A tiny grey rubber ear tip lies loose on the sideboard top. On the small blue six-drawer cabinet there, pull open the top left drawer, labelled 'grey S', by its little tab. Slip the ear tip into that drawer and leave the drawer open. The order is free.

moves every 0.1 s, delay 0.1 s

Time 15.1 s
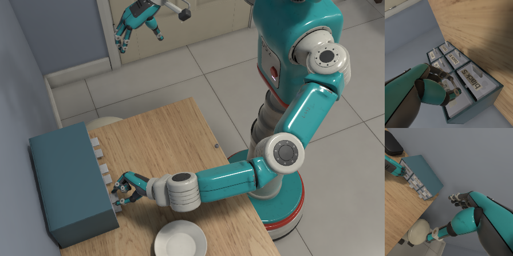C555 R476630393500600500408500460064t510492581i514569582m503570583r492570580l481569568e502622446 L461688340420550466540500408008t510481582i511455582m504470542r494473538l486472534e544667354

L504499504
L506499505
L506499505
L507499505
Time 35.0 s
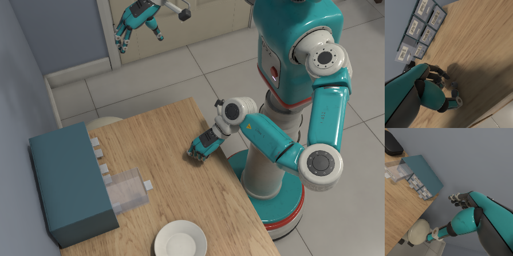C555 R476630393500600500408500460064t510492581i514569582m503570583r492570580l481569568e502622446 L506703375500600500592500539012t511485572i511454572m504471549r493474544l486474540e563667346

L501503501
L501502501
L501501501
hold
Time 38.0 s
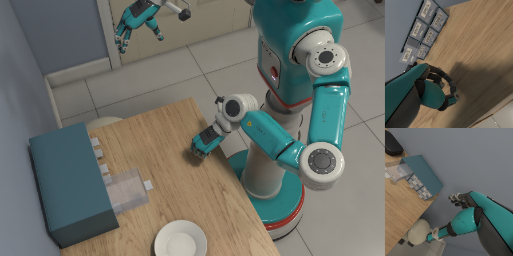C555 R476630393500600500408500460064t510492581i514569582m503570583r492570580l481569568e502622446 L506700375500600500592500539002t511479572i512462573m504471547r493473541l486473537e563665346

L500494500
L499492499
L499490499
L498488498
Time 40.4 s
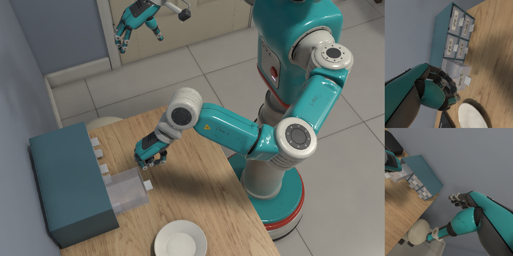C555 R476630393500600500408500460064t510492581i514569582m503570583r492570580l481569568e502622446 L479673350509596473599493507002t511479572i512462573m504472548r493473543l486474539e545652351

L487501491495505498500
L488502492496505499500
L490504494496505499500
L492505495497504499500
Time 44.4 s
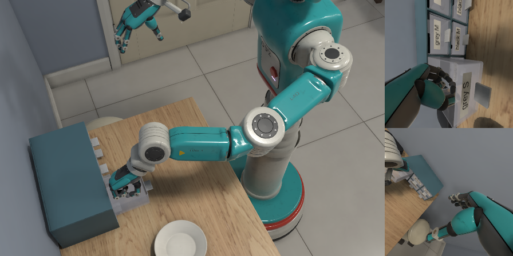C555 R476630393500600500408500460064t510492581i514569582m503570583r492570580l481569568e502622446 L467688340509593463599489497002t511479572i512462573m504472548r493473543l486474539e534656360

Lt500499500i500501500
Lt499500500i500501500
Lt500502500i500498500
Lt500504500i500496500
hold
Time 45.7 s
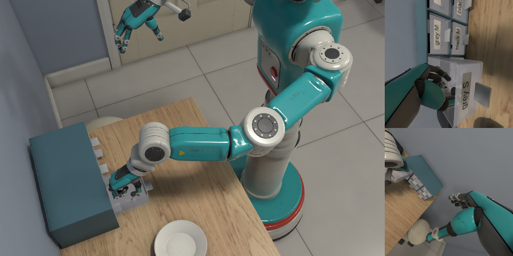C555 R476630393500600500408500460064t510492581i514569582m503570583r492570580l481569568e502622446 L467688340509593463599489497007t511481572i511457573m504472549r493473543l486474539e534656360

L502496502
L502492502
L503489503
L503487503
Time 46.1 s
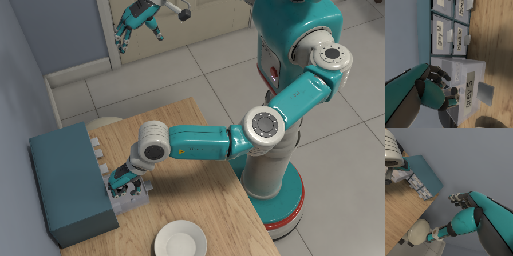C555 R476630393500600500408500460064t510492581i514569582m503570583r492570580l481569568e502622446 L466686340509593463599489497007t511481572i511457573m504472549r493473544l486474539e534655360

L503485503
L503484503
L504482503
L504482502t499505500i499494500
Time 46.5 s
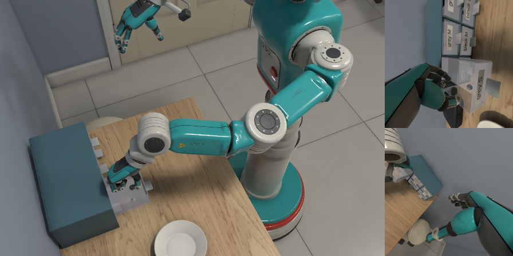C555 R476630393500600500408500460064t510492581i514569582m503570583r492570580l481569568e502622446 L467680340509593463599489497007t511481572i511457573m504472549r493473544l486474539e534653360

L504482502t499516501i499482500
L505482502t499521505i499475506e499488502
L507482503t500521506i500479506
L509483503t500513505
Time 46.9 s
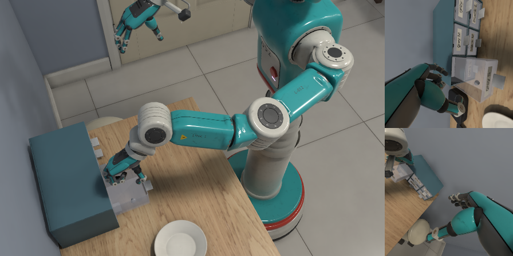C555 R476630393500600500408500460064t510492581i514569582m503570583r492570580l481569568e502622446 L468672340509593463599489497033t510497576i510437578m504472549r493473544l486474539e534649360

L510485503t500507502
L512486504
L514488504
L516489504
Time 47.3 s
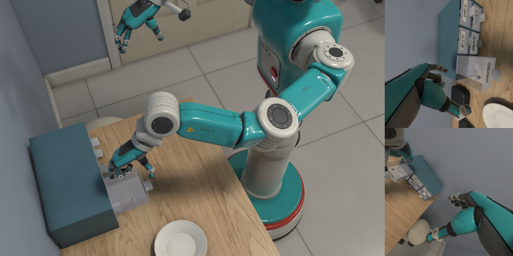C555 R476630393500600500408500460064t510492581i514569582m503570583r492570580l481569568e502622446 L472666341509593463599489497046t510507579i510430580m504472549r493473544l486474539e537646357

L517490503
L518491503
L520493504
L521495504
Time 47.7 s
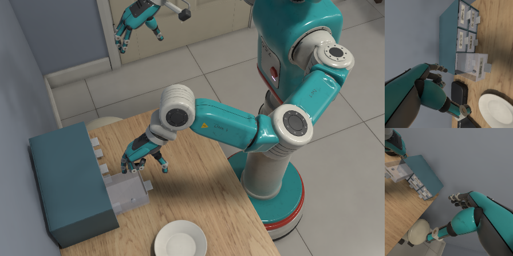C555 R476630393500600500408500460064t510492581i514569582m503570583r492570580l481569568e502622446 L479663342509593463599489497047t510507579i510430580m504472549r493473544l486474539e542645353

L521496503
L522496503
L521497503
L520497503
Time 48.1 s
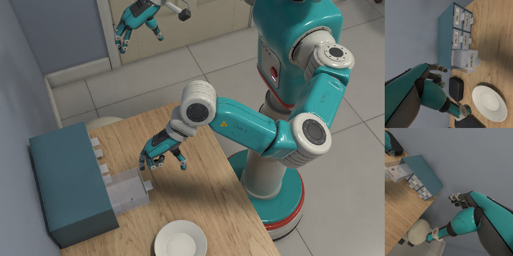C555 R476630393500600500408500460064t510492581i514569582m503570583r492570580l481569568e502622446 L487661343509593463599489497047t510507579i510430580m504472549r493473544l486474539e550646349

L519498502
L518498502
L515499502
L512499502
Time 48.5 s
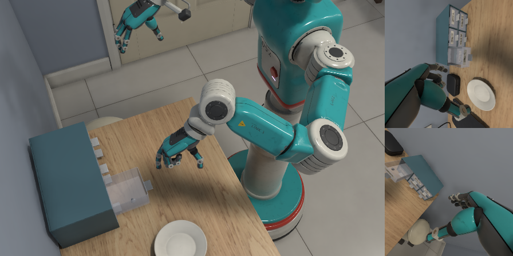C555 R476630393500600500408500460064t510492581i514569582m503570583r492570580l481569568e502622446 L495660343509593463599489497047t510507579i510430580m504472549r493473544l486474539e556647346

L507500502
hold
L501499502
hold
hold
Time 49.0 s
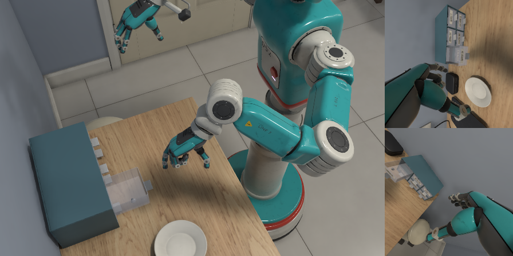C555 R476630393500600500408500460064t510492581i514569582m503570583r492570580l481569568e502622446 L497661343509593463599489497047t510507579i510430580m504472549r493473544l486474539e559647345

hold
L500499501
hold
L500499501
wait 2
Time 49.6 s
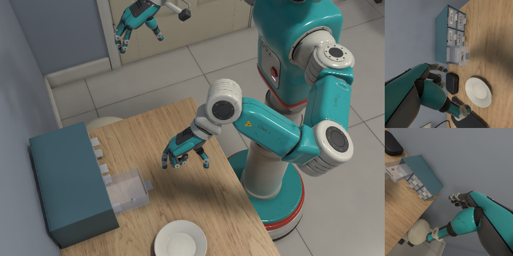C555 R476630393500600500408500460064t510492581i514569582m503570583r492570580l481569568e502622446 L497660343509593463599489497047t510507579i510430580m504472549r493473544l486474539e559647345

hold
hold
hold
hold
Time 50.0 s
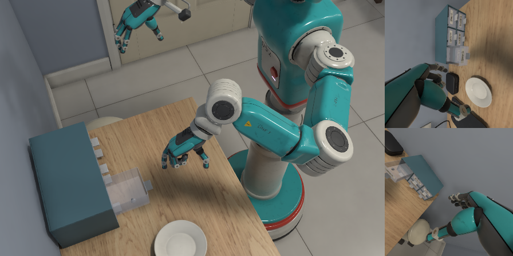C555 R476630393500600500408500460064t510492581i514569582m503570583r492570580l481569568e502622446 L497660343509593463599489497047t510507579i510430580m504472549r493473544l486474539e559647345

hold
hold
hold
hold
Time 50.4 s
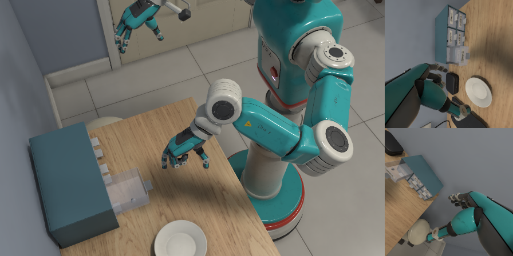C555 R476630393500600500408500460064t510492581i514569582m503570583r492570580l481569568e502622446 L497660343509593463599489497047t510507579i510430580m504472549r493473544l486474539e559647345

done
